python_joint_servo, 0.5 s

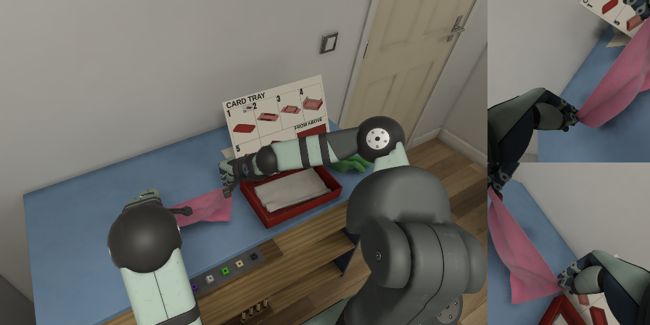R joints 133 13 46 99 40 8 -12, 592 -61 191, 14 3 -99, 98 13 14, 0, tips 12 36 105, 19 41 105, 2 42 105, -11 38 102. L joints 146 -3 4 105 -2 5 -1, 594 152 181, 14 -2 -99, -98 12 -14, 0, tips 13 -39 104, 20 -43 106, 3 -41 106, -11 -38 102. Torso joints 768. Base. Camera 8 190 911, 63 -33 -71, -46 -89 0
right.servo_j([2.317, 0.220, 0.801, 1.720, 0.702, 0.132, -0.218])
right.gripper.move(0.000)
right.move_thumb(0.012, 0.036, 0.105)
right.move_index(0.019, 0.041, 0.105)
right.move_middle(0.002, 0.042, 0.105)
right.move_ring(-0.011, 0.038, 0.102)
left.servo_j([2.547, -0.047, 0.065, 1.840, -0.028, 0.086, -0.026])
left.gripper.move(0.000)
left.move_thumb(0.013, -0.039, 0.104)
left.move_index(0.020, -0.043, 0.106)
left.move_middle(0.003, -0.041, 0.106)
left.move_ring(-0.011, -0.038, 0.102)
torso.move(0.768)
base.move(0.000, 0.000, 0.000)

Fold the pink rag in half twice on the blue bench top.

right.servo_j([2.300, 0.226, 0.791, 1.863, 0.709, 0.255, -0.134])
right.move_thumb(0.015, 0.057, 0.095)
right.move_index(0.016, 0.028, 0.099)
right.move_middle(0.004, 0.036, 0.102)
right.move_ring(-0.011, 0.039, 0.102)
left.servo_j([2.532, -0.052, 0.070, 1.978, -0.023, 0.237, -0.024])
left.move_thumb(0.015, -0.058, 0.095)
left.move_index(0.016, -0.029, 0.100)
left.move_middle(0.004, -0.034, 0.102)
